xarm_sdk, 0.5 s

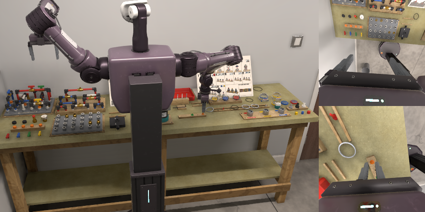R 425 -442 49, 0 0 -100, -97 26 0, 20. L 315 465 497, 0 0 -100, 0 -100 0, 110. Base. Camera -1292 133 1064, 86 -14 -49, -16 -99 0
right.set_servo_cartesian([424.5, -442.1, 48.9, 179.7, 0.0, -105.1])
right.set_gripper_position(151)
left.set_servo_cartesian([314.9, 464.8, 496.9, 180.0, 0.2, 0.0])
left.set_gripper_position(850)
base.move(0.0, 0.0, 0.0)

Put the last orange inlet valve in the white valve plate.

right.set_servo_cartesian([424.0, -441.2, 45.3, 180.0, 0.0, -104.9])
left.set_servo_cartesian([313.6, 465.1, 497.1, 179.9, 0.1, 0.0])
base.move(0.0, 0.1, 0.0)
